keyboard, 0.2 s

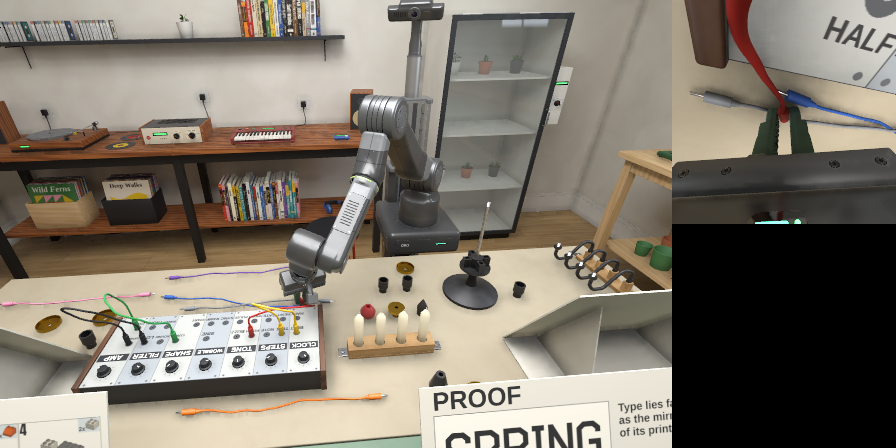R -108 645 735, -13 94 31, -92 0 -39, 11. Base. Camera 668, -1 49 87, 100 2 0

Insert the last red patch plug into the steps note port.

> x11
